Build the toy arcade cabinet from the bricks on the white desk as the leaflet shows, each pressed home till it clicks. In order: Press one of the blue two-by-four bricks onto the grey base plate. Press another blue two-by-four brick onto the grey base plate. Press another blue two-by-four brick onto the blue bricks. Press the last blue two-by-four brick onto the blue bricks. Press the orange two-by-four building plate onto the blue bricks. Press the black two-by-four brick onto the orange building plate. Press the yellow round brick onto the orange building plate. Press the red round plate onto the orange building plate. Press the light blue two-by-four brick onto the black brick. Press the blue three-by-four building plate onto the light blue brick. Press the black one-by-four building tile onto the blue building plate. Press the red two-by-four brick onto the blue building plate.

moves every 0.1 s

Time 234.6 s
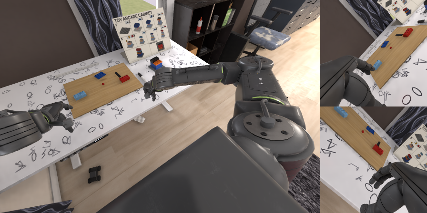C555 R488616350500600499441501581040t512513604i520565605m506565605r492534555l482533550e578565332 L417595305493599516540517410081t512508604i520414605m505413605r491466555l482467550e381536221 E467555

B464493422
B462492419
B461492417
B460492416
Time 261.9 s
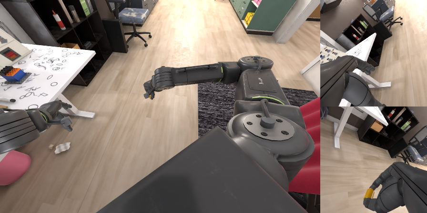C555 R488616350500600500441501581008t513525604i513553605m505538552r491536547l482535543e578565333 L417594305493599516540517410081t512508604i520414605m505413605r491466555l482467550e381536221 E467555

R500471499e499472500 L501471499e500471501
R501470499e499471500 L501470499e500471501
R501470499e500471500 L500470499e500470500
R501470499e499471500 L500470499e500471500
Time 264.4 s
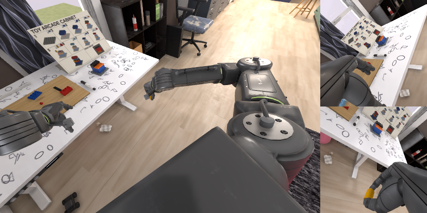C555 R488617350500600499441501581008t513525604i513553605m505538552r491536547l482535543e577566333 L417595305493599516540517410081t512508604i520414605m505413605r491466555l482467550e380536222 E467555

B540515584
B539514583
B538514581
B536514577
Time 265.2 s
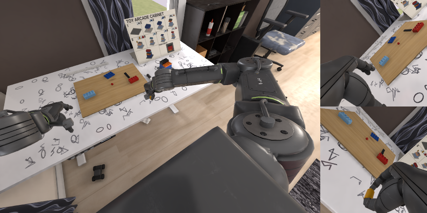C555 R488617350501600499441501581008t513525604i513553605m505538552r491536547l482535543e578566332 L417595305494599516540517410081t512508604i520414605m505413605r491466555l482467550e381536221 E467555

B520507542
B516505533
B511503523
B506502513
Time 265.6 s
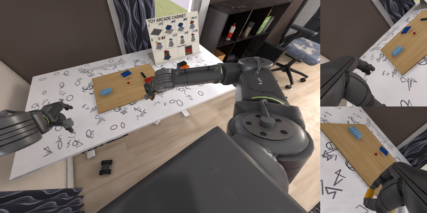C555 R488617350501600500441501581008t513525604i513553605m505538552r491536547l482535543e579566333 L418595305494599516540517410081t512508604i520414605m505413605r491466555l482467550e381536221 E467555

B505501504
B511500500
B522500499
B534500500
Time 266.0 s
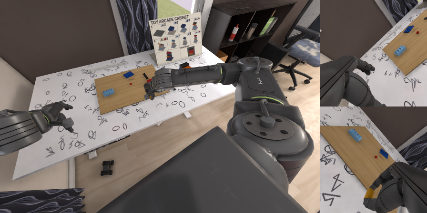C554 R487617351500600500441500581008t513525604i513553605m505538552r491536547l482535543e577566334 L417595306493598516540518410081t512508604i520414605m505413605r491466555l482467550e379536223 E467555

B544500501
B551500501
B555500500
B555500500
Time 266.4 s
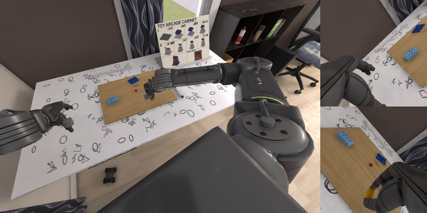C555 R488618350500600499441501581008t513525604i513553605m505538552r491536547l482535543e578566333 L417595305493599516540517410081t512508604i520414605m505413605r491466555l482467550e381536222 E467555

B552500501
B546500501
B538500500
B528500500
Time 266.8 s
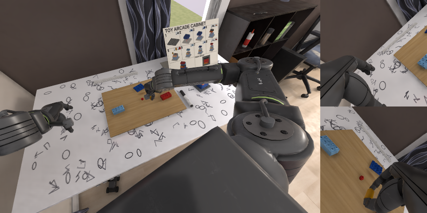C555 R488618350500600499441501581008t513525604i513553605m505538552r491536547l482535543e579566332 L418595305493599516540517410081t512508604i520414605m505413605r491466555l482467550e381536221 E467555

B515500500
hold
hold
hold
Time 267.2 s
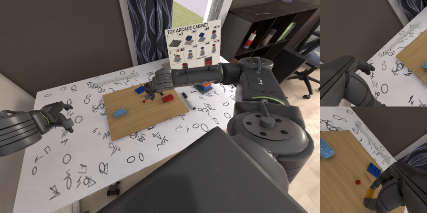C555 R488617350500600500441500581008t513525604i513553605m505538552r491536547l482535543e578566333 L418595305493598516540517410081t512508604i520414605m505413605r491466555l482467550e381536221 E467555

hold
Ri503484494
hold
hold
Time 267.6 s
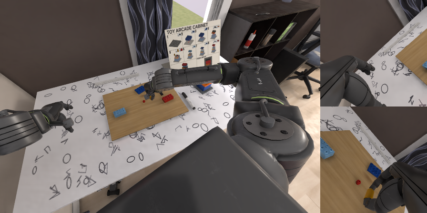C555 R488617350500600499441501581008t513525604i513552605m505538552r491536547l482535543e578566333 L417595305493599516540517410081t512508604i520414605m505413605r491466555l482467550e381536222 E467555

hold
R497500500500501500500
R493502502500502500500
R487503506500504500500
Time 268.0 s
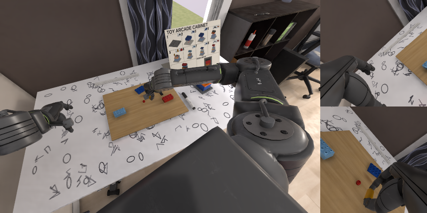C555 R487618350500600499441501581008t512525604i514552605m505538552r491536547l482535543e577566333 L417595305493599516540517410081t512508604i520414605m505413605r491466555l482467550e381536222 E467555

R482504509500506500500
R475506513500509500500
R470508516501512500500
R466510518501515500500e454507513
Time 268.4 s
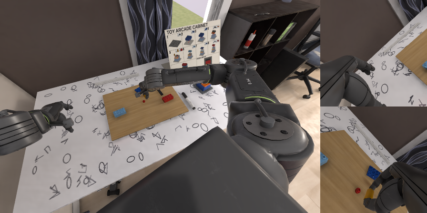C555 R480620355500600499449501586008t512525604i514552605m505538552r491536547l482535543e568570336 L417595305493599516540517410081t512508604i520414605m505413605r491466555l482467550e381536222 E467555

R464512519501517500500e449499514
R463511518501517500500e448491513
R464510517501515500500e449488511
R467509515501513500500e453488507
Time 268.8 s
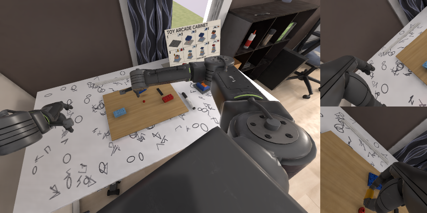C555 R468624361501600499466501594008t512525604i514552605m505538552r491536547l482535543e551569340 L417595305493599516540517410081t512508604i520414605m505413605r491466555l482467550e381536222 E467555

R470510513501510501500e458490505
R475512511e464492502
R480516509e470494501
R486518507
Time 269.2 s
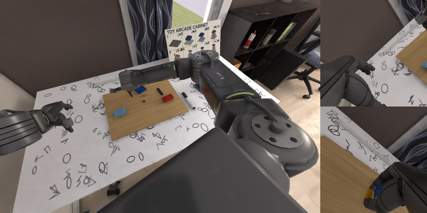C555 R459627364500600499474501597008t512525604i514552605m505538552r491536547l482535543e539565341 L417595305493599516540517410081t512508604i520414605m505413605r491466555l482467550e381536222 E467555

R490519505
R495518503
R498516502
R500514500500500500500
